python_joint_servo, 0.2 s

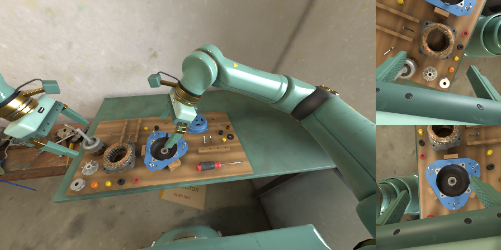R joints 88 24 -71 109 -115 92 -43, 420 31 217, -7 50 -86, 99 14 0, 110. L joints 113 76 -97 119 136 -93 -12, 421 296 215, 5 -34 -94, -99 -15 0, 110. Torso joints 290. Base. Camera 163 -8 523, 65 -7 -75, -11 -99 0
right.servo_j([1.530, 0.420, -1.247, 1.906, -2.011, 1.610, -0.748])
right.gripper.move(0.110)
left.servo_j([1.973, 1.332, -1.701, 2.070, 2.378, -1.631, -0.208])
left.gripper.move(0.110)
torso.move(0.290)
base.move(0.000, 0.000, 0.000)

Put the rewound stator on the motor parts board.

finish()
